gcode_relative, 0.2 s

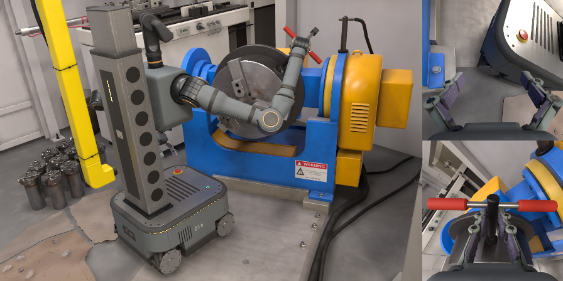R 618 -255 818, 75 59 -29, 27 -68 -68, 21. L 209 280 256, -10 -75 -65, -87 -24 42, 106. Camera -794 -1306 1267, 57 69 -45, 74 -67 -8

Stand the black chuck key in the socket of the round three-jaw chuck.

T1 G91 G1 X-0.4 Y1.1 Z-1.3 A0.0 B0.0 C0.0 S0.0
